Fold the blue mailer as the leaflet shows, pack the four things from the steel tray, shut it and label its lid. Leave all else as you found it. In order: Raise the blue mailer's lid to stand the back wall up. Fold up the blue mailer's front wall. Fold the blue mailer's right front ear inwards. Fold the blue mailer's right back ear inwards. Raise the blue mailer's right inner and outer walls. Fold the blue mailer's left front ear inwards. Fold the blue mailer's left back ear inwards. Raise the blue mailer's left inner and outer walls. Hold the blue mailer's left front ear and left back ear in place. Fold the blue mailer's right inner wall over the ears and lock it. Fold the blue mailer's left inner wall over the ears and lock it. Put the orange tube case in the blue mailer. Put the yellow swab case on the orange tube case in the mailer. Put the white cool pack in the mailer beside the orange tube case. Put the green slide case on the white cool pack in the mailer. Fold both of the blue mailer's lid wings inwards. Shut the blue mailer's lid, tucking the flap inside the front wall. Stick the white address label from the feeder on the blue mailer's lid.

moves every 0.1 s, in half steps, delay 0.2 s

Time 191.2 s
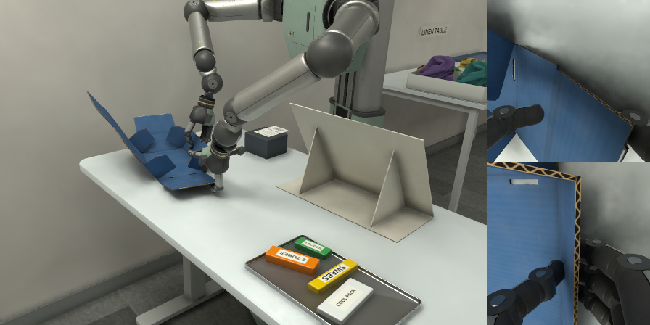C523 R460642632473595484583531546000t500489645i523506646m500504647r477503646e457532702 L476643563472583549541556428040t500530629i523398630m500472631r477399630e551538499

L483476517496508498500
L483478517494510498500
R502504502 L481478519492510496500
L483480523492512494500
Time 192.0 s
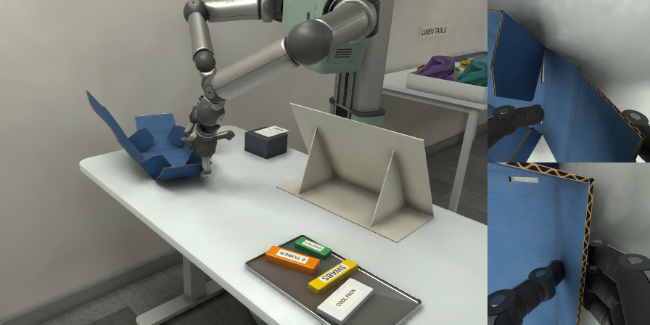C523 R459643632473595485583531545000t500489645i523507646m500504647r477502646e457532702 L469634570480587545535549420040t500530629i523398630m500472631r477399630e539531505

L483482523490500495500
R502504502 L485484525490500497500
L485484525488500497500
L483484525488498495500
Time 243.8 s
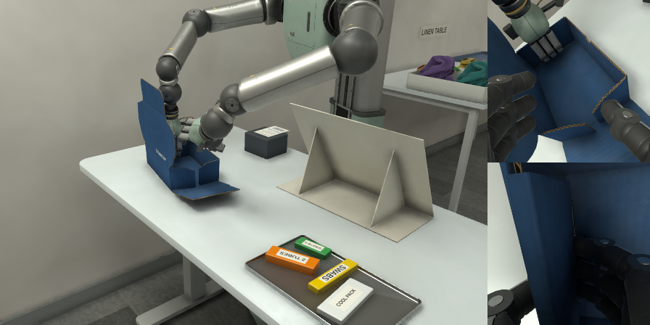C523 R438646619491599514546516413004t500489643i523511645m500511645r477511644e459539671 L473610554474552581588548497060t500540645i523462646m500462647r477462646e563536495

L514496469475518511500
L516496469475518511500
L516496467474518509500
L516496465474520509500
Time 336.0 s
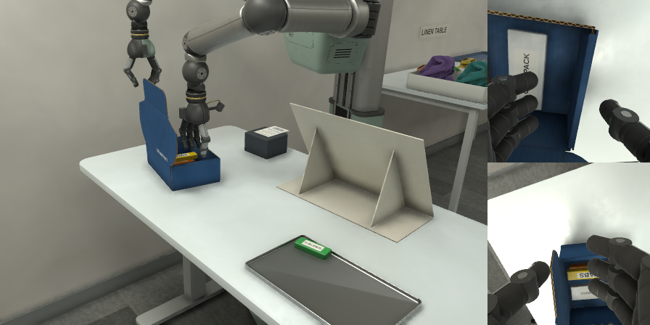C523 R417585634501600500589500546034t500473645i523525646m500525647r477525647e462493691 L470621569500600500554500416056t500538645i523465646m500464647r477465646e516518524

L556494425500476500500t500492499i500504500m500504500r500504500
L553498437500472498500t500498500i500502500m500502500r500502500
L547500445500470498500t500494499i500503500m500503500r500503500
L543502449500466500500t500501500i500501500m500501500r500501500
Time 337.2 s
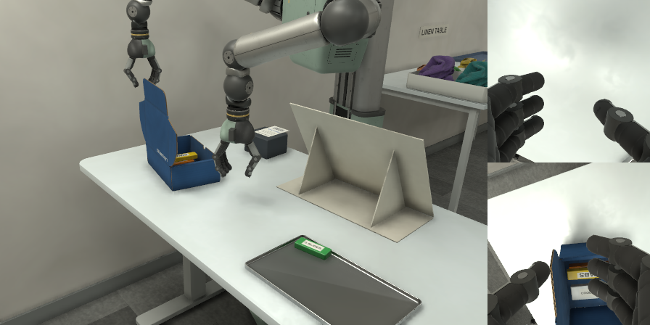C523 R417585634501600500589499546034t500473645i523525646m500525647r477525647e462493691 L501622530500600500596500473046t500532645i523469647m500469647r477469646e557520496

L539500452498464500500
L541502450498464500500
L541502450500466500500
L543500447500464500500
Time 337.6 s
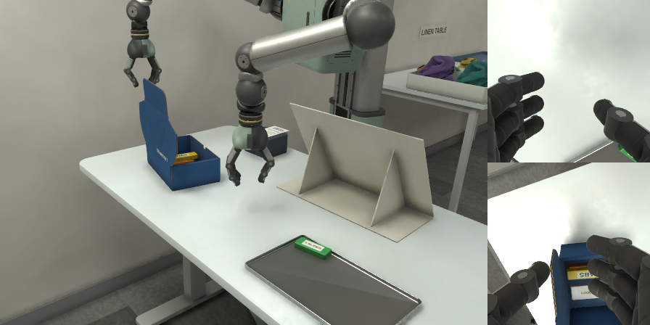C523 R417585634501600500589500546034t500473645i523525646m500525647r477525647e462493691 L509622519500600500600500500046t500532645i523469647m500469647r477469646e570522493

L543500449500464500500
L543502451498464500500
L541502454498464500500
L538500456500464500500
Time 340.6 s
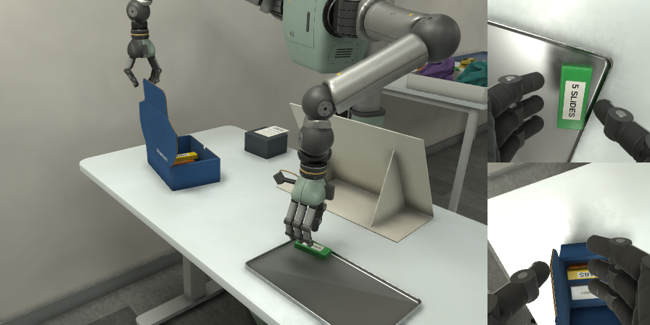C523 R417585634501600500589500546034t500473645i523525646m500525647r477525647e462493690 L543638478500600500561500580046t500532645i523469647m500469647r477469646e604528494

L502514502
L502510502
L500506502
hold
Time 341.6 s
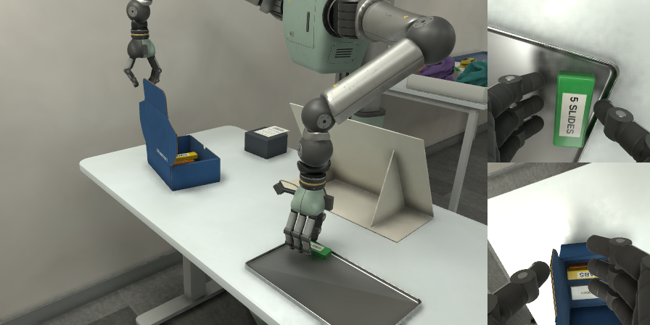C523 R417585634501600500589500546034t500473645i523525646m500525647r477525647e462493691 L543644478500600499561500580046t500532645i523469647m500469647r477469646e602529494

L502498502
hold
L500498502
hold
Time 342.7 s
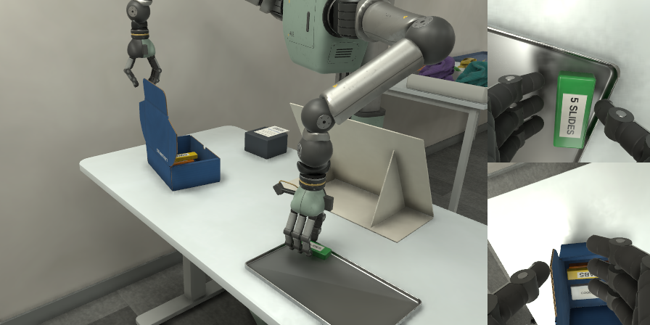C523 R417585634501600500589500546034t500473645i523525646m500525647r477525647e462493690 L543644478500600499561500580047t500533645i523469647m500469647r477469646e602529494

L500498502t500498500
hold
L502498502
hold
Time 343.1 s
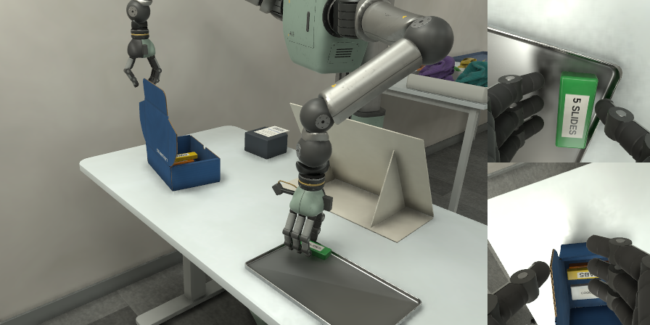C523 R417585634501600500589500546034t500473645i523525646m500525647r477525647e462493690 L543644478500600500561500580047t500533645i523469647m500469647r477469646e601529494

hold
Lt500499499
hold
L500498500
L500498498
L498496498
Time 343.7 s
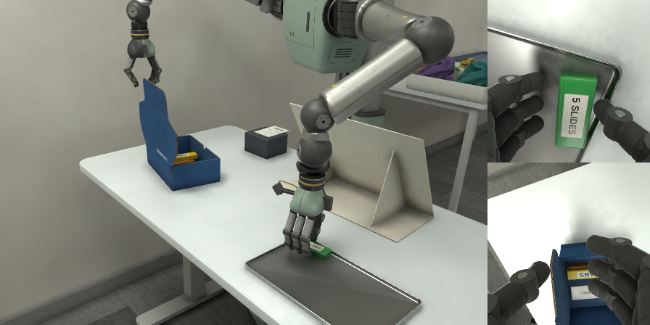C523 R417585634501600500589500546034t500473645i523525646m500525647r477525647e462493690 L543644478500600499561500580045t500532645i523469647m500469647r477469646e601529494

L496496498t500501500
L496498498
L498500500
L498502500
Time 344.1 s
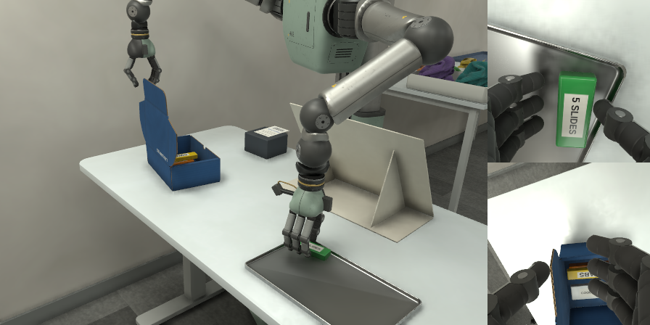C523 R417585634501600500589500546034t500473645i523525646m500525647r477525647e462493690 L542644477500600499561500580045t500532645i523469647m500469647r477469646e601529493

L498504498
L498504498
L498504500
L500504502
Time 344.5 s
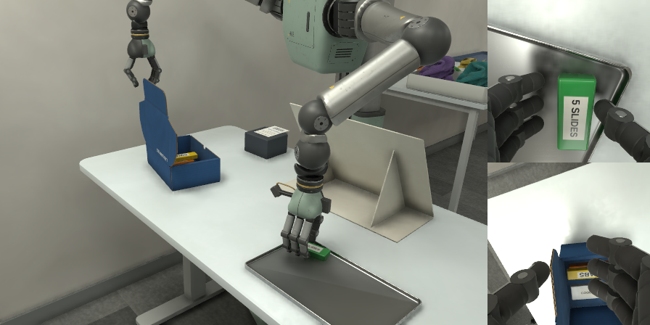C523 R417585634501600500589500546034t500473645i523525646m500525647r477525647e462493691 L541645476500600499561500580046t500533645i523469647m500469647r477469646e599529493

L500502502
L502502502
L502504502i500499500
L502498502
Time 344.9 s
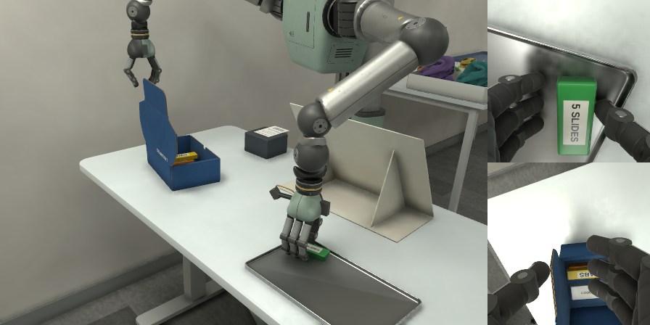C523 R417585634501600500589500546034t500473645i523525646m500525647r477525647e462493691 L541646476500600499561500580046t500533645i523470646m500469647r477469646e598529493

hold
hold
hold
hold
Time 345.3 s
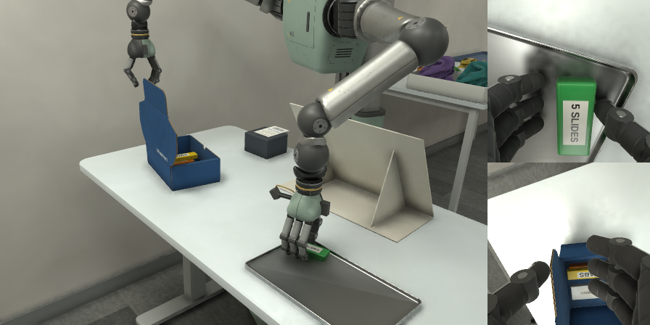C523 R417585634501600500589500546034t500473645i523525646m500525647r477525647e462493690 L541646476500600499561501580046t500533645i523469646m500469646r477469646e598529493

Lm500499500
Lt500499500i500501500m500501500r500501500
Lt500496500i500505500m500505500r500505500
hold
Lt500496500m500505500r500505500
Lt500496500i500505500m500505500r500505500
Lt500496500m500505500r500505500
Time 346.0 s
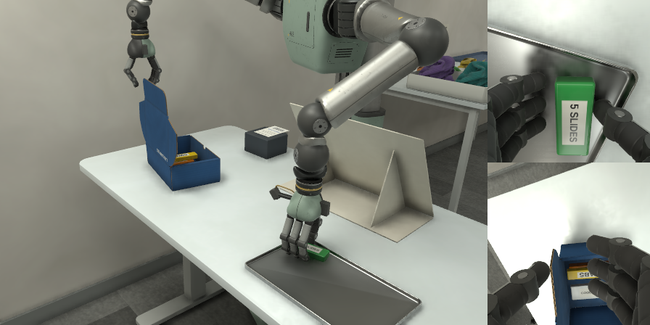C523 R417585634501600500589500546034t500473645i523525646m500525647r477525647e462493690 L541646476500600499561501580041t500531645i523472646m500472646r477473646e598529493

Lt500496500i500504500m500505500r500505500
Lt500496500i500504500m500505500r500505500
Lt500501500i500505500m500500501r500505500
Lt500499500i500500501m500501500r500499500
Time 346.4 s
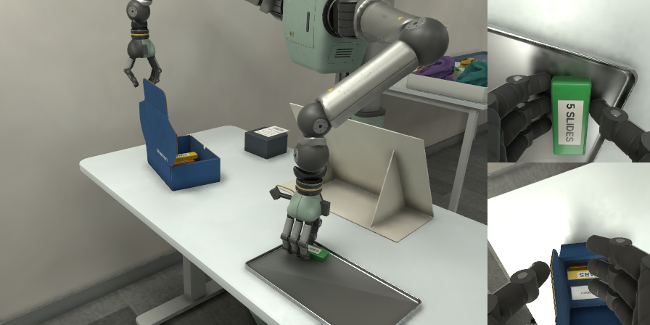C523 R417585634501600500589500546034t500473645i523525646m500525647r477525647e462493690 L541646476500600499561500580032t500527645i523476646m500477646r477478646e598529493

Lt500494498i500502499m500502499r500502499
Lt500487496i500504498m500505498r500504498
Lt500483495i500506498m500507498r500507498
Li500507498r500507498
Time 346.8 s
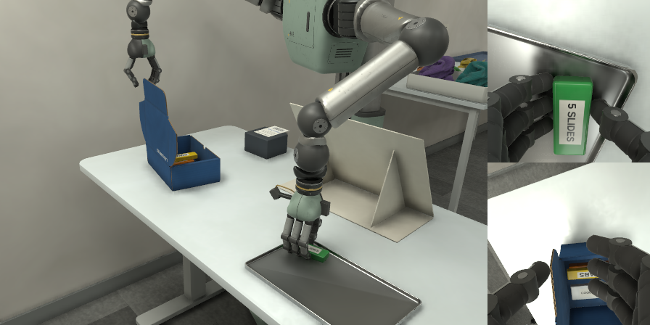C523 R417585634501600500589500546034t500473645i523525646m500525647r477525647e462493690 L541646476500600499561501580031t500527645i523478647m500479647r477479646e598529493

Lt500486496m500508498
Lr500508498
hold
L500496502
L502490502
L502482500
L500480500
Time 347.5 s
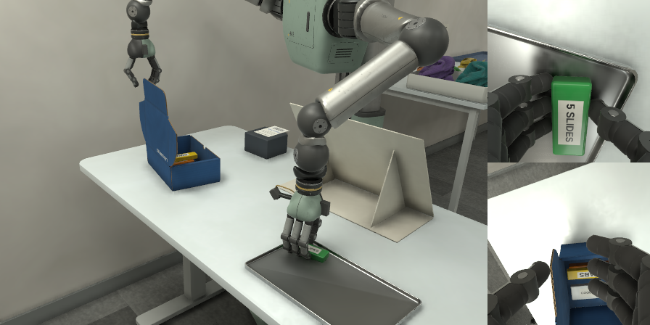C523 R417585634501600500589499546034t500473645i523525646m500525647r477525647e462493690 L541646476500600499561500580029t500525644i523478646m500479646r477480646e598529493

L498478504
L495466510
L491454517
L487448519
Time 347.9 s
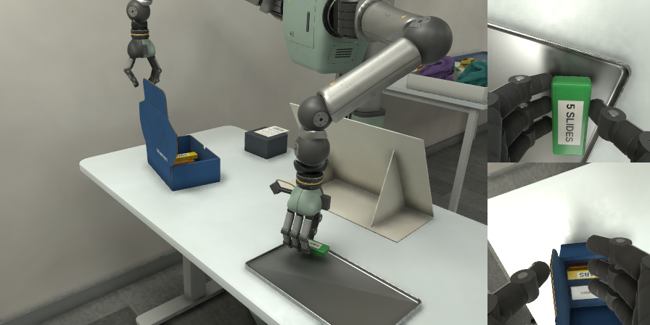C523 R417585634501600500589500546034t500473645i523525646m500525647r477525647e462493691 L541642476500600499561501580029t500525644i523478646m500479646r477480646e600529493

L481448519
L476462527500512498500
L470476538500528500500
L469484546502534500500
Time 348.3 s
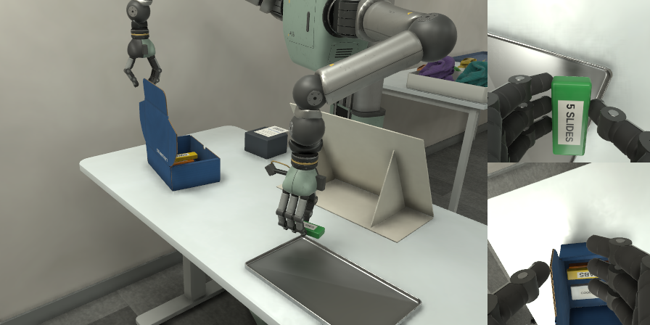C523 R417585634501600500589500546034t500473645i523525646m500525647r477525647e462493691 L537631480500600499561501579029t500525644i523478646m500479646r477480646e602527494

L469484548502536500500
L467484546500536500500
L467484548500536500500
L469484548500536500500
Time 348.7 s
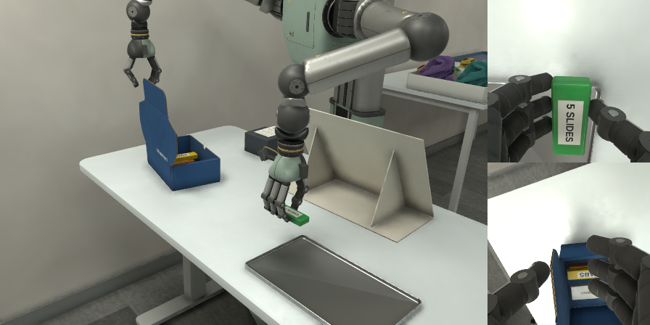C523 R417585634501600500589499546034t500473645i523525646m500525647r477525647e462493690 L531628488500600500578500563029t500525644i523478646m500479646r477480646e598527493

L469484546500536500500
L469482548500536500500e458492496
L469482550500536500500
L467482550500536500500
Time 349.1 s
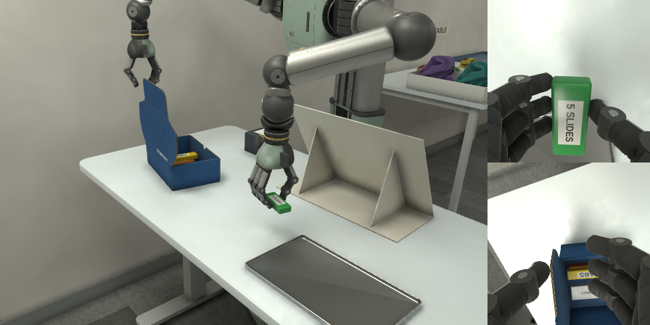C523 R417585634501600500589500546034t500473645i523525646m500525647r477525647e462493690 L522625499500600500593500536029t500525644i523478646m500479646r477480646e591527492

L469482546500534500500
L465484550500536500500
L461492552500536500500e440492503
L459496556500536500500
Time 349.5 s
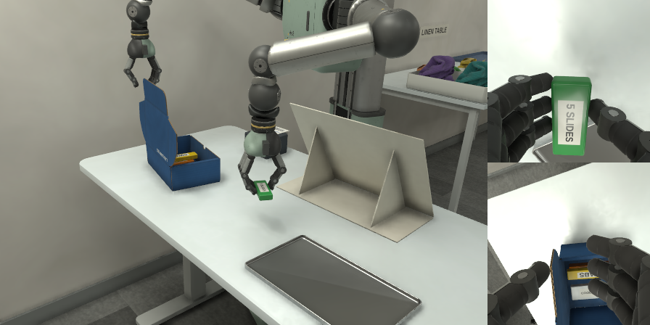C523 R417585634501600500589499546034t500473645i523525646m500525647r477525647e462493690 L514621510500600500600500509029t500525644i523478646m500479646r477480646e582525492

L457496561500536500500
L458498565502536500500
L459498562502534500500
L476496539500522500500
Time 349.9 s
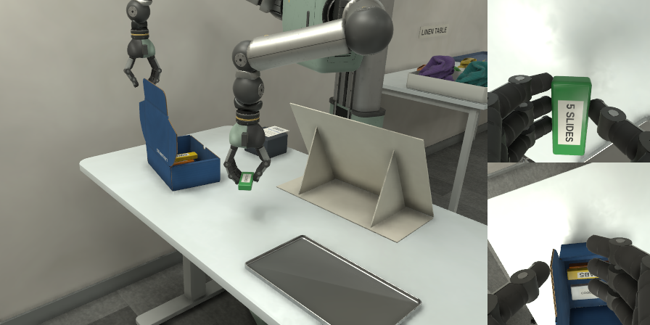C523 R417585634501600500589500546034t500473645i523525646m500525647r477525647e462493690 L505621522500600500598500481029t500525644i523478646m500479646r477480646e569524493

L493496514
L500498502500500502500
hold
L500498504500502500500
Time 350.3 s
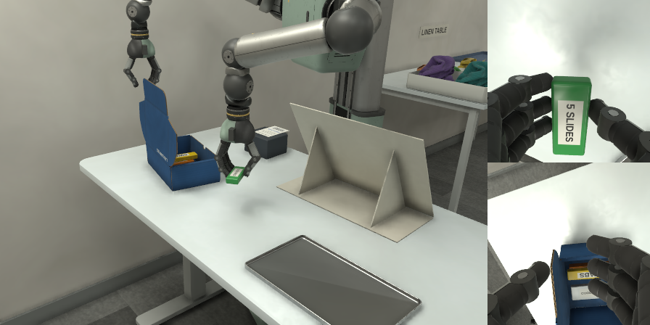C523 R416585634501600500589499546034t500473645i523525646m500525647r477525647e462493691 L500621529500600500595500468029t500525644i523478646m500479646r477480646e560524495

Re500506494 L484496527500514500500e463488512
L463494552500528500500e433474524
L455494563498534500500
L455498563500536500500
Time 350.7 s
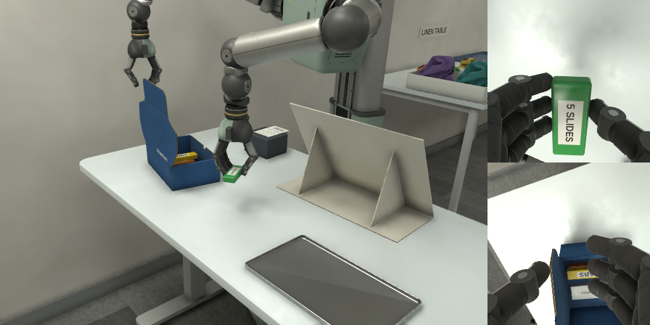C523 R417585634501600500589500546034t500473645i523525646m500525647r477525647e462493691 L497621532500600500592500461029t500525644i523478646m500479646r477480646e557523496

L459498560500536500500e432494536
L459494560500536502500
L459494562500534502500
L458494565500532500500
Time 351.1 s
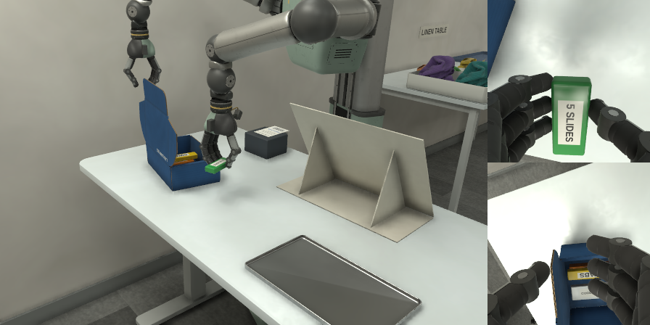C523 R417585634501600500589499546034t500473645i523525646m500525647r477525647e462493691 L487620546500600500578500437029t500525644i523478646m500479646r477480646e542520503

L458496567500526500500
L458498569500520500500
L458502569500520500500e439502558
L456504567500520502500
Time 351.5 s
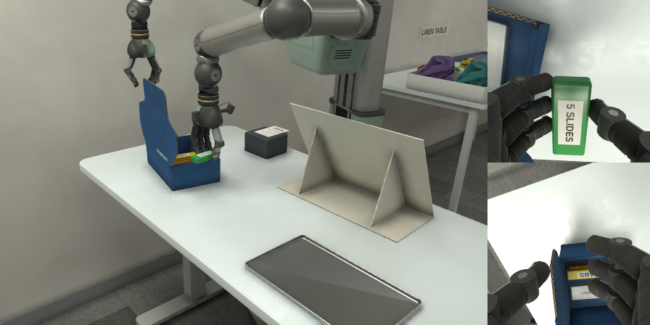C523 R417585634501600500589500546034t500473645i523525646m500525647r477525647e462493691 L477620560500600500562500422029t500525644i523478646m500479646r477480646e528520512

L456502565500518502500
L458502565500516500500
L465506556500510500500e459504554
L475514546
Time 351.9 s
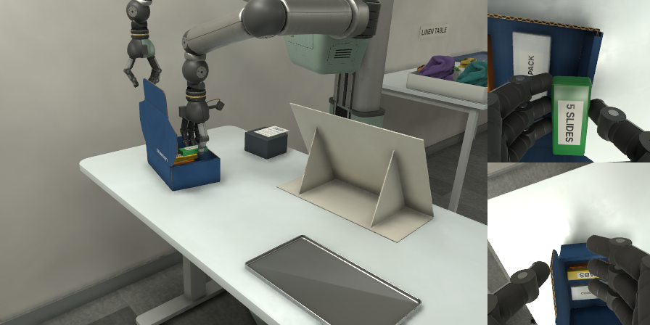C523 R416585634501600500589500546034t500473645i523525646m500525647r477525647e462493691 L467621575500600500550500414029t500525644i523478646m500479646r477480646e516521524

L480522535
L485530525
L493536514
L499542510
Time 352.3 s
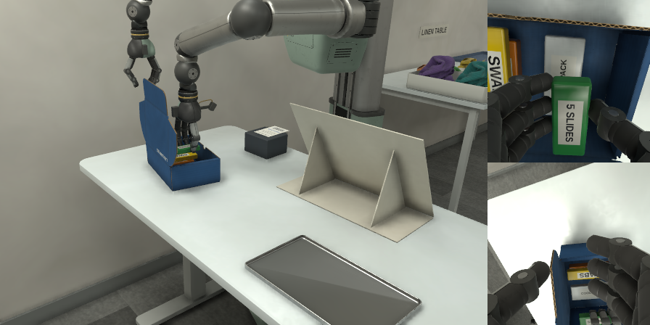C523 R416585634501600500589500546034t500473645i523525646m500525647r477525647e462493691 L461625584500600500548500412029t500525644i523478646m500479646r477480646e508523535

L500542504
L504540500
L504542498
L502540498
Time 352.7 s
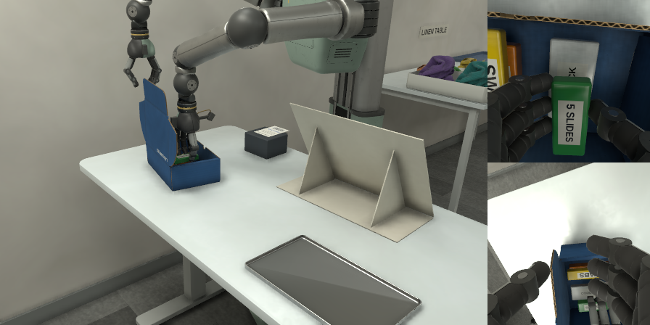C523 R416585634501600500589500546034t500473645i523525646m500525647r477525647e462493691 L460633586500600500548500412029t500525644i523478646m500479646r477480646e506529539

L502524498
L502508500
hold
hold
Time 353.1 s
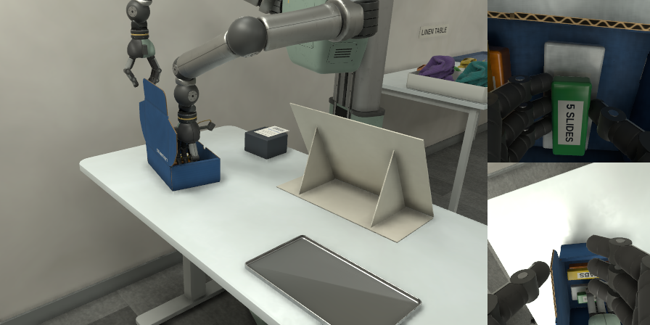C523 R416585634501600500589500546034t500473645i523525646m500525647r477525647e462493691 L460641586500600500548500412029t500525644i523478646m500479646r477480646e506534540

hold
hold
L504498498
hold
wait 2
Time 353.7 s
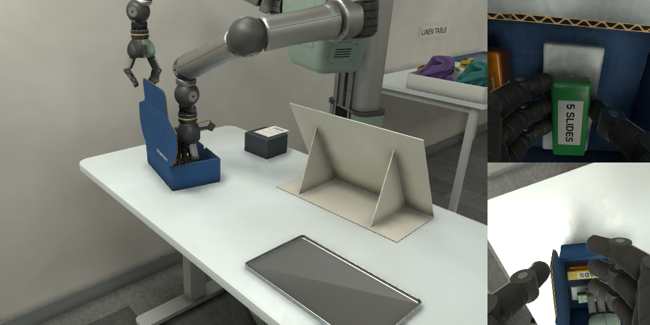C523 R416585634501600500589500546034t500473645i523525646m500525647r477525647e462493691 L460641585500600500548500412029t500525644i523478646m500479646r477480646e506534540

hold
L502500498
L502502498
L504504500
L504504500500502500500
L504504500
L504504500
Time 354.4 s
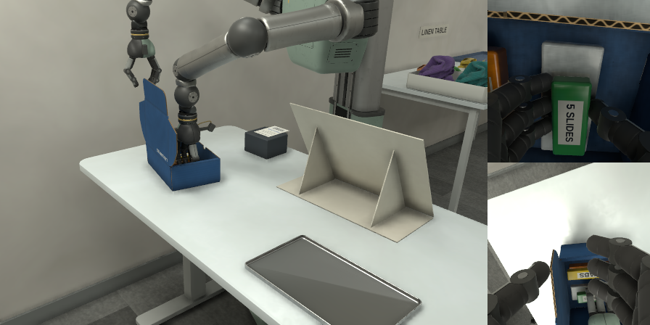C523 R416585634501600500589500546034t500473645i523525646m500525647r477525647e462493691 L460642585500600500548500412029t500525644i523478646m500479646r477480646e506535540

L504504500
hold
L502498500
hold
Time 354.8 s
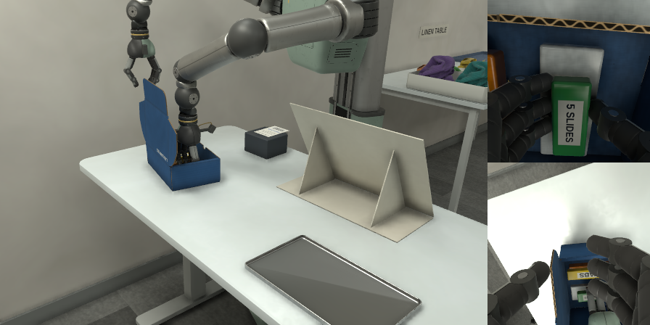C523 R417585634501600500589500546034t500473645i523525646m500525647r477525647e462493691 L460643585500600500547500412029t500525644i523478646m500479646r477480646e506535540

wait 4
Lt500493498i500504499m500505499r500504499
Lt500499500i500501500m500501500r500501500
Lt500501500i500499500m500499500r500499500
hold
Lt500500499i500498500m500498500r500499500
Lt500501500r500498500
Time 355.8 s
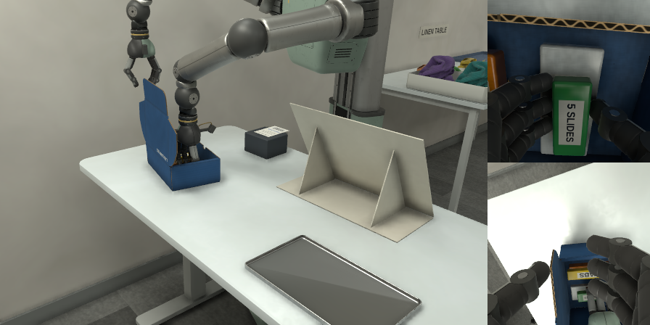C523 R416585634501600500589500546034t500473645i523525646m500525647r477525647e462493691 L460643585500600500547500412031t500527645i523477646m500478647r477479647e506535540

Lt500504500i500496500m500495500r500495500
Lt500506500i500495500m500491500r500490500
Lt500505500i500495500m500492500r500492500
Lt500502500m500496500
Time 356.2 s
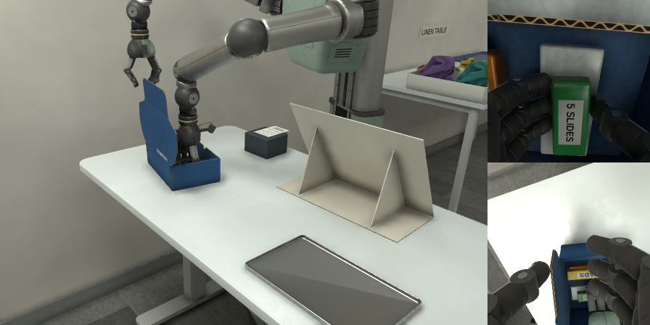C523 R416585634501600500589500546034t500473645i523525646m500525647r477525647e462493691 L460643585500600500547500412034t500528644i523475647m500476647r477477647e506535540

Lm500498500
L504498498m500501500
L504494498
L504484500
